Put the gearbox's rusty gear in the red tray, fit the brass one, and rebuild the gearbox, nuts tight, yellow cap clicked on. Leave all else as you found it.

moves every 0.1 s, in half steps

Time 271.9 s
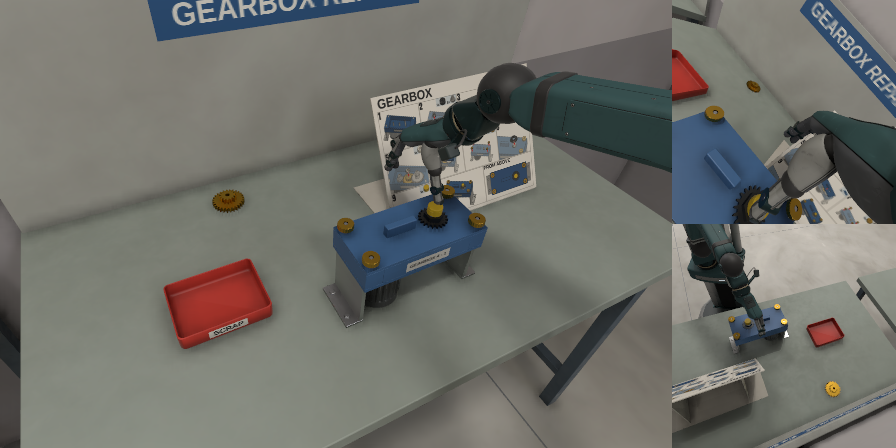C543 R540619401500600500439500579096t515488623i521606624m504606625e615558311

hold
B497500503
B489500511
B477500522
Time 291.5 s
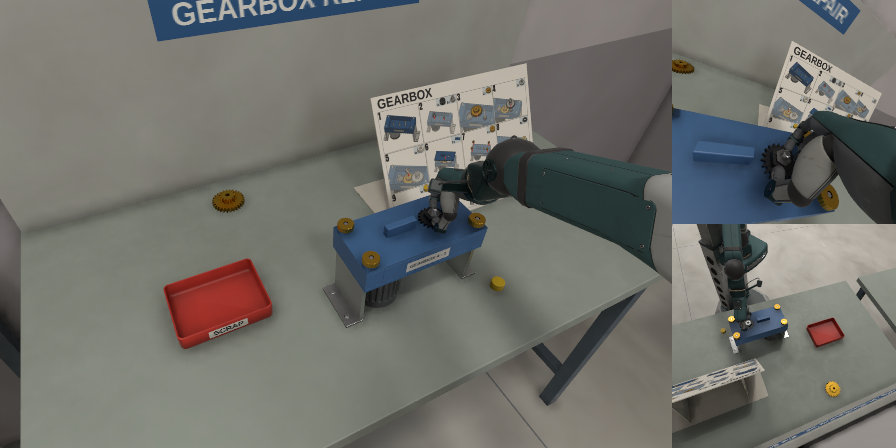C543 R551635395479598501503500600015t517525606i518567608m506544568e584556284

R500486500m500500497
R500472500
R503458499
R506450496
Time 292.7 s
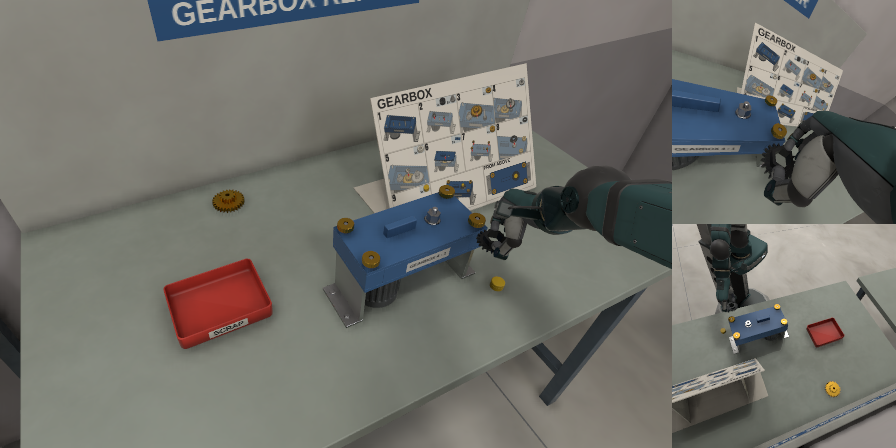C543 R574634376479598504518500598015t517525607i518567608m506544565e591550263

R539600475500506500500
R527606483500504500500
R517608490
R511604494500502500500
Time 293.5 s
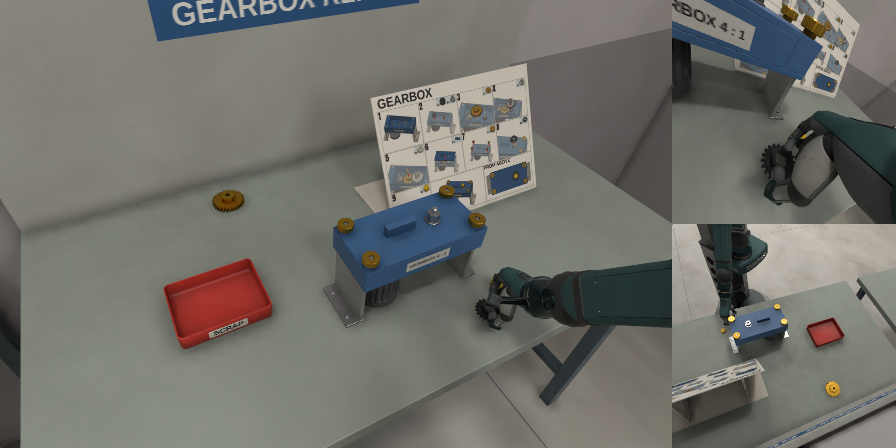C543 R580672371480598505522500597015t517525607i518567608m506544565e591555282

R500514500t500501500i500499500
Rt500499500i500501500
Rt500496500i500503500
Rt500495501i500504500
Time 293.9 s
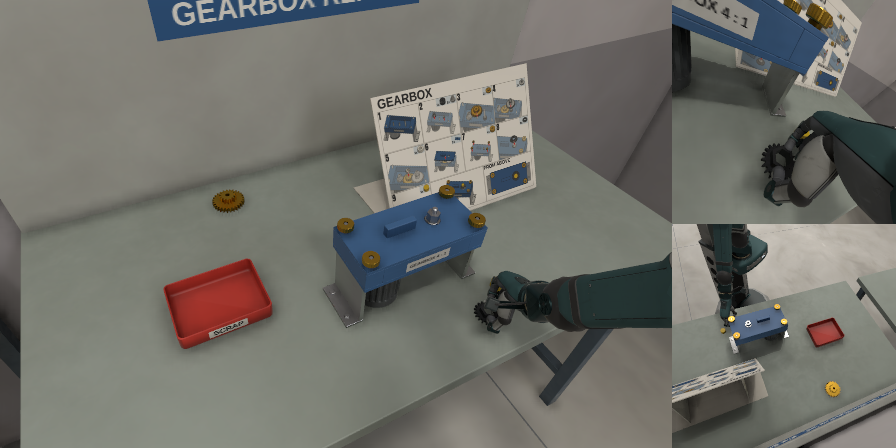C543 R580674371480598505522500597018t517523607i517569608m506544565e590556283

Rt500496500
Rt499499500i499503500m500500503
Rt499501499m500500506
Rm500500506
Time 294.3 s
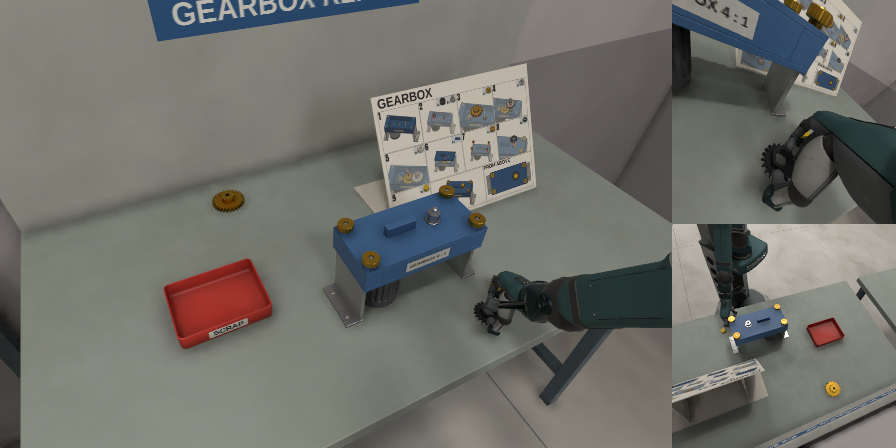C543 R580674371480598505522500597023t517520607i517573608m506544568e590556283

Rm500500505
Rm500500503
Rm500500502
hold
R500496500m500500501
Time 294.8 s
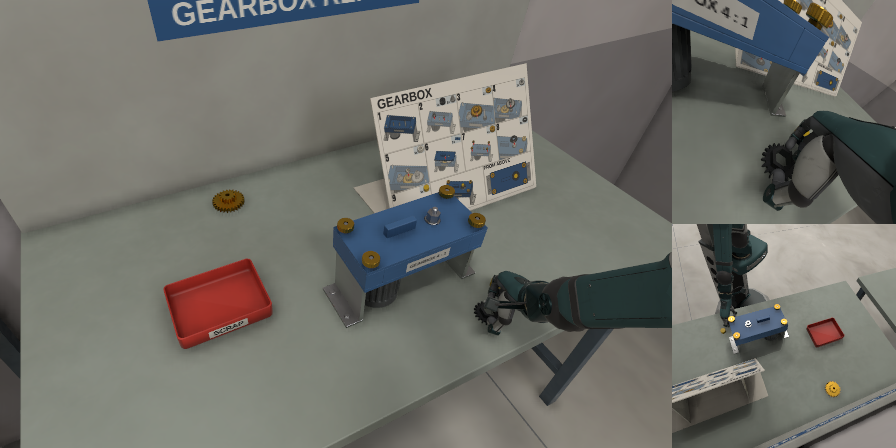C543 R580674371480598505522500597022t516521606i516573608m506544574e590556283

R500480500
R499456502
R499426502
R498404506499498497500
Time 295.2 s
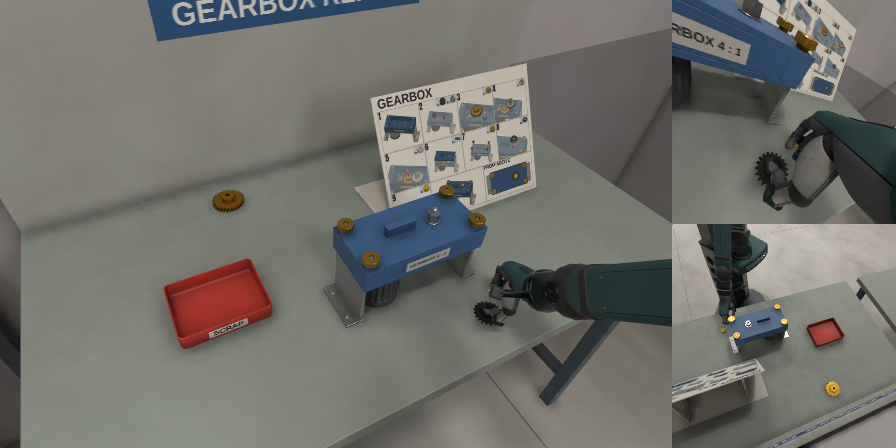C543 R580667371480598505522500597022t516521606i516573608m506544574e591553276

R496392509499494497500
R495390517500492496500
R491394527499488493500
R487398538498484490500
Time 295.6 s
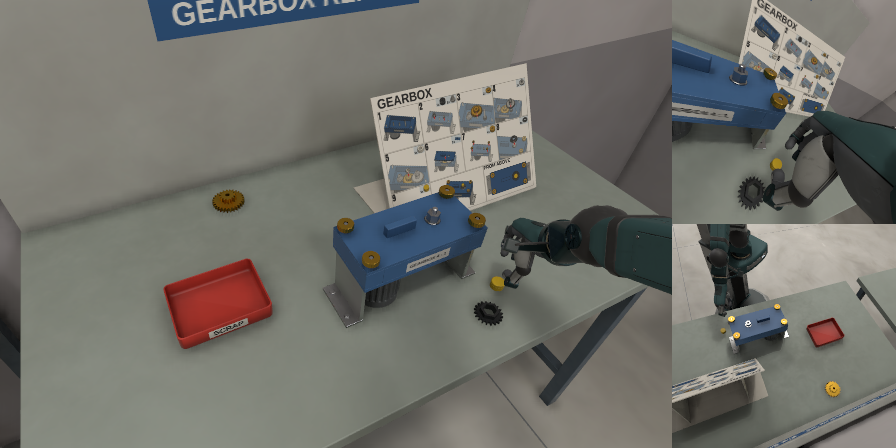C543 R579641375483599503517499599022t516521606i516573608m506544574e591550266

R480404553499478487500
R478414563499472482500
R478434564499472482500
R479458556500476485500
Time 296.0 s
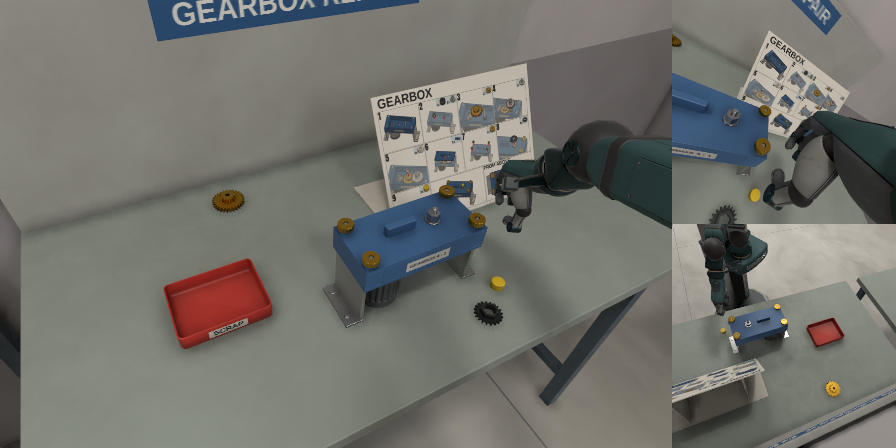C543 R576623387495600500498500600022t516521606i516573608m506544574e590552272

R484488539500484489500
R490512520500492496500
R495514507
hold
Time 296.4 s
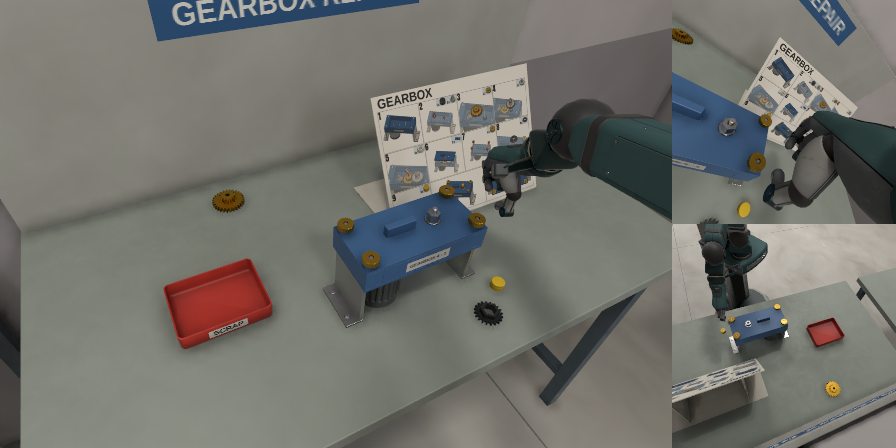C543 R574623393500600499490501600022t516521606i516573608m506544574e589554278

R501500498502500501500
R500500500
hold
hold
hold
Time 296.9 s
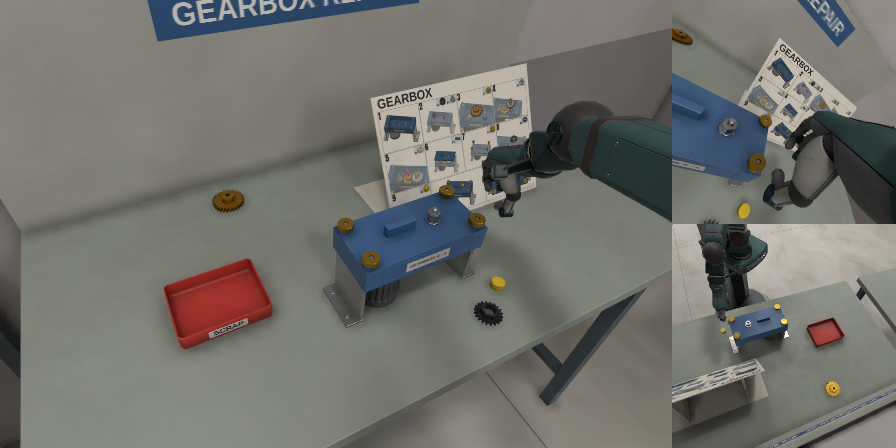C543 R574623393500600500490500600022t516521606i516573608m506544574e589554278

Rt500500501i500501501
Rt501495509i499507510
Rt501484516i498520516
Rt501473515i499525513
Rt499473507i501519505
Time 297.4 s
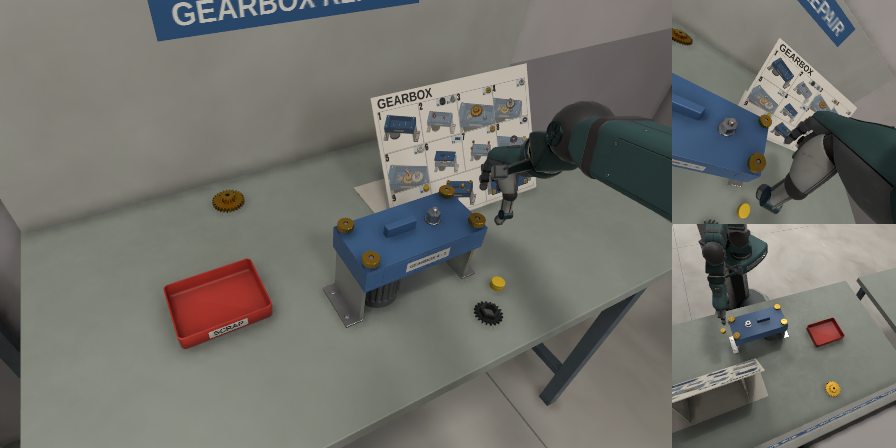C543 R574623393500600500490500600057t518499624i514598625m506544574e589554278

Rt499484501i501512499
Rt498493499
hold
hold
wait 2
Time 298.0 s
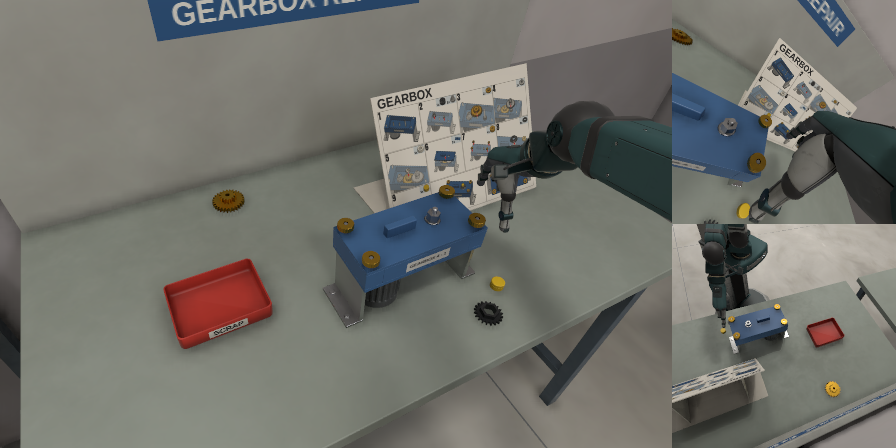C543 R574623393500600500490500600072t515488623i515606624m506544574e589554278

R500506500t500508501i500492502
R500510500t500516501i500482502
R500512500t500515501
R500512500t500512500i500488500
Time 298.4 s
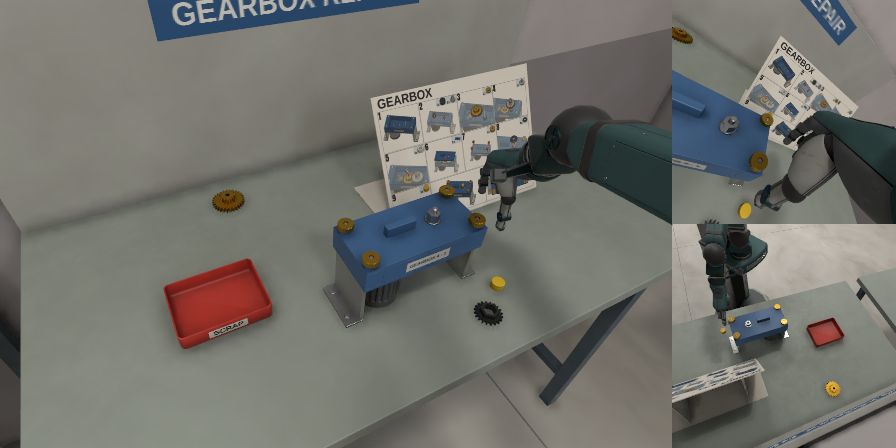C543 R574625393500600500490500600050t516502624i515590626m506544574e589554278

R500512500t500513500i500489500
R500510500t500513500i500489500
R500512500t500512500i500489500
R500514500t500509500i500495500
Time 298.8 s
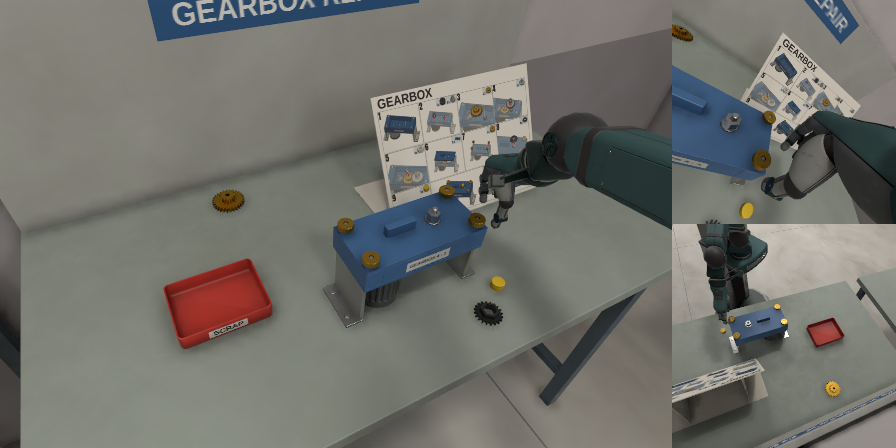C543 R574627393500600500490500600029t516517625i515577626m506544574e589554279

R500524500t500502500i500495500
R501530498t500502500
R500520500i500497500
R500506500t500506499i500493499m500500498
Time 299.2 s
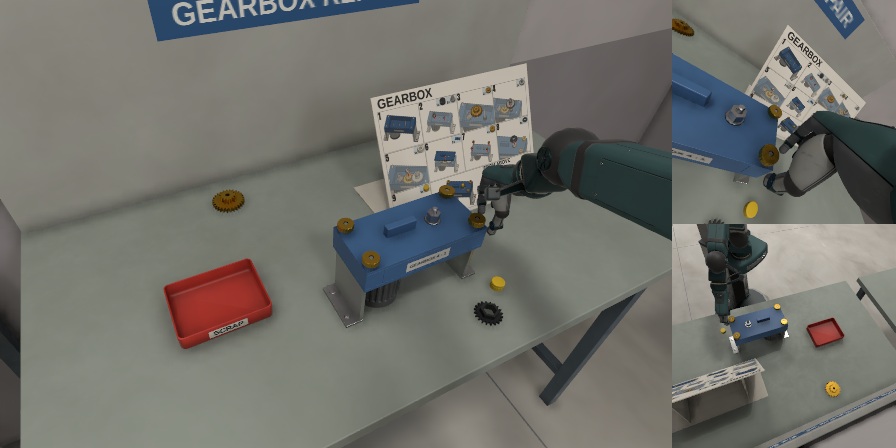C543 R574632393500600500490500600022t515521625i515572626m506544574e589554280

R500500500t500502500i500497500m499500500
Ri500501500m500500501
R502500496
R508500480
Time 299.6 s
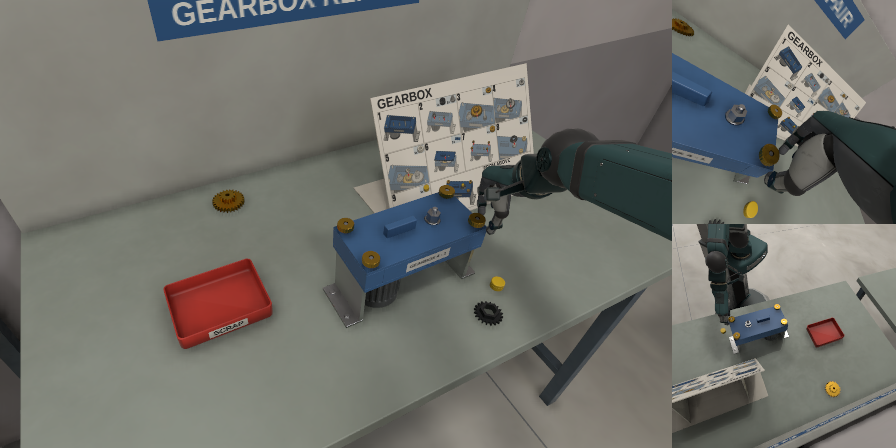C543 R574632393500600500490500600019t515523624i516570625m506543574e589554280

R513500464500502500500
R490498476500498500500
R461500499500492500500
R444502499498488499500
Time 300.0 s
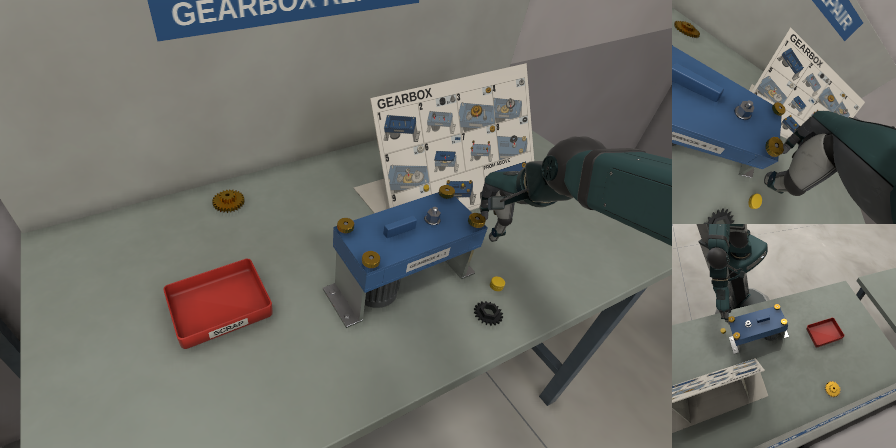C543 R574632388500600501490499599021t515523625i514574626m506544574e589553276

R439502490498488499500
R453500520500492500500i503489499
R479500561500498500500i501490499
R512504550500504500500i500498500
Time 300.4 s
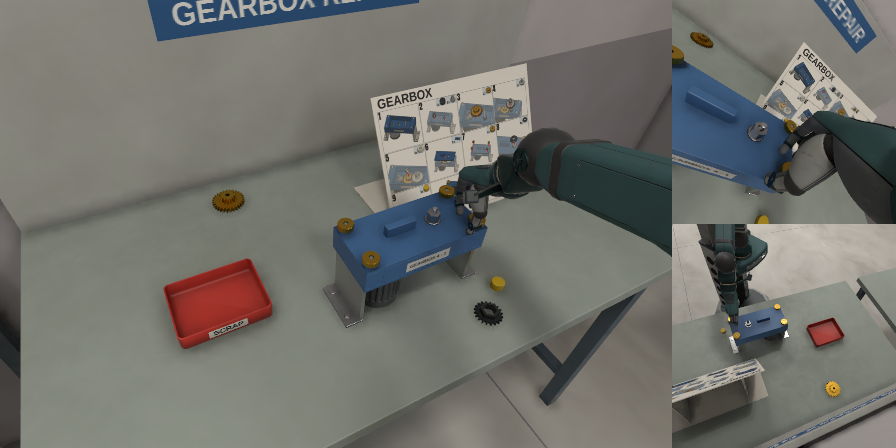C543 R564632394500600500483500599019t515523625i516570625m506544574e586555282

R540500512500508500500i499501500
R556496501502510501500i499503500
R556500510502510501500
R539502479500506500500t493508499i500501500
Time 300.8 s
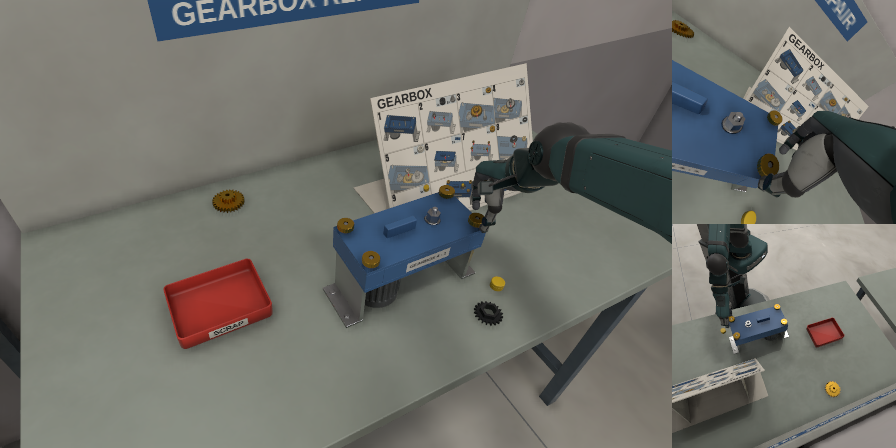C543 R573632396500600500490500600026t517516625i515571625m506544575e588556283

R516500440t495508498
R486496449500496500500t499502499
R460498488500492500500
R446504499498488499500t501499501
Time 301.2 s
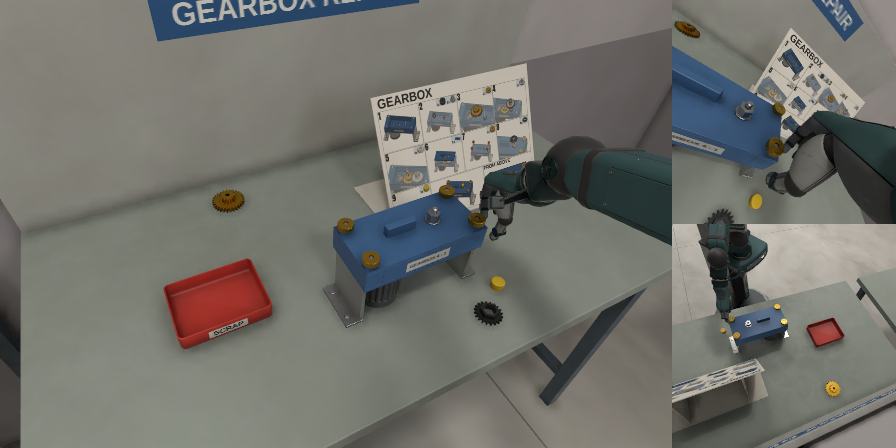C543 R572632389500600500489499599022t514523624i513577626m506544575e589553276

R441502491498488499500i502494500
R455500520500492500500i502490500
R479500561500498500500i501491499
R512504550500504500500i500498500
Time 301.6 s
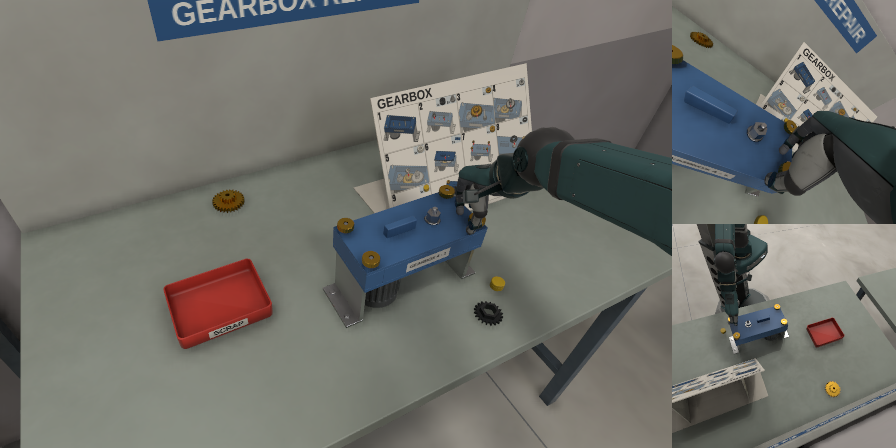C543 R564632392500600500483500599020t515522625i515571626m506544575e586556283

R540500512500508500500i500501500
R555498503502510501500t497502499
R556500510502510501500t494503499
R541500478500508500500t493509499
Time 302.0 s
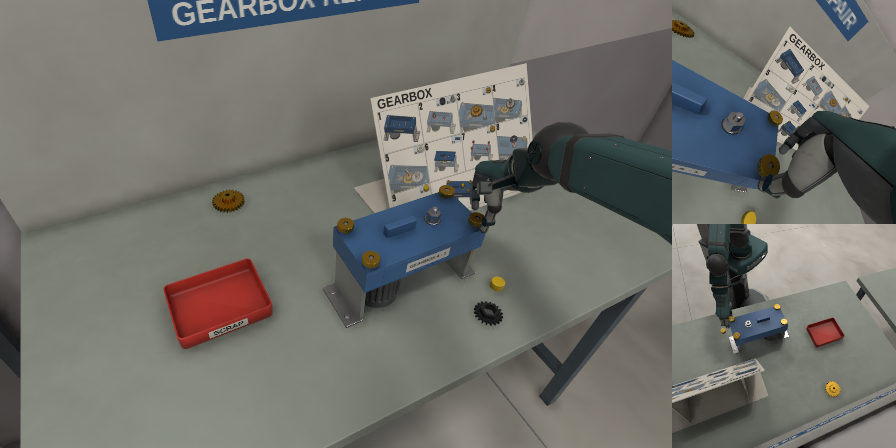C543 R573632397500600500490500599027t517515625i516571625m506544575e588556284

R517498438500502500500t495510499
R486496449501496498500t498503500
R460500488500490500500t500499500
R444504499498488499500
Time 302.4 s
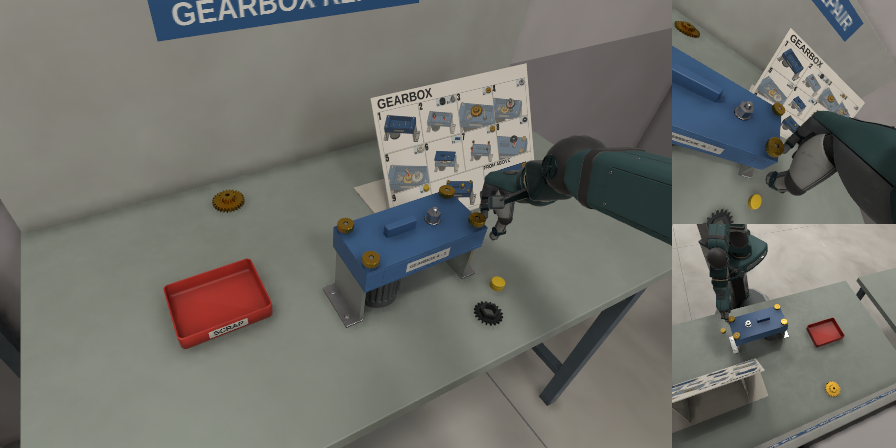C543 R573632389500600501488499599021t514524624i514576626m506544575e589553276

R437502489498488499500
R453500520i502490499
R479500561
R514504551500504500500i500499500
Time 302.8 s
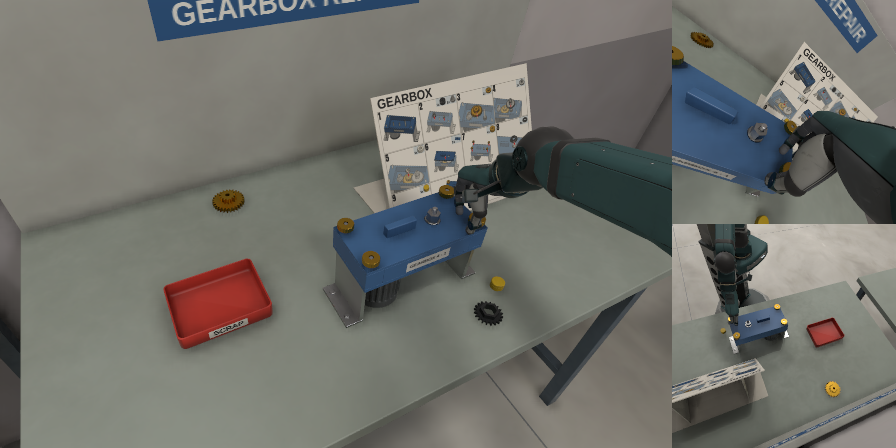C543 R564632392500600500483500599020t515522624i515571625m506544575e586556283

R542500513502510501500
R558496502502512501500
R559498509500510500500t494503500i500501500
R541500478t494509499
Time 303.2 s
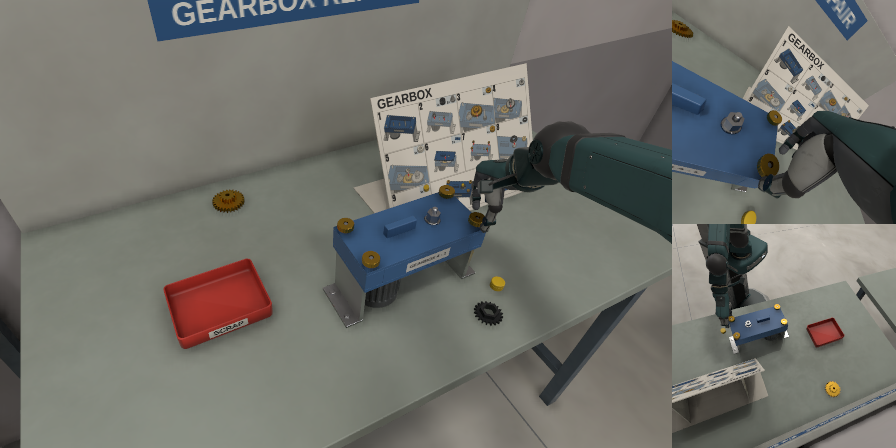C543 R573632396500600499490500600026t517517625i515571625m506544575e588556284

R517500438t496508499
R485496448502496501500t498502500
R459500489500492500500
R444504499498488499500t501499500i500499500
